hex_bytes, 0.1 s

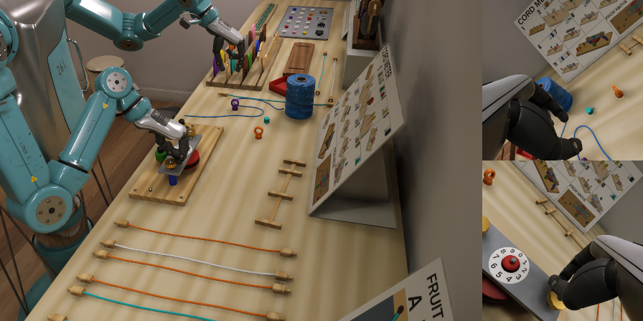R -165 560 770, 1 100 1, 98 -1 -20, 0, tips 27 52 117, 16 59 125, 6 44 69. L -36 470 1102, 0 100 -1, -99 0 12, 17, tips 15 -25 124, 15 -69 126, 7 -44 74. Base. Camera 643, -1 59 81, 100 1 0

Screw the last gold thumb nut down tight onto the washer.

800800800800800800CCA7EE7BC80B7FB817805800800800800800800800800800D45800800800800800800800800800800800800
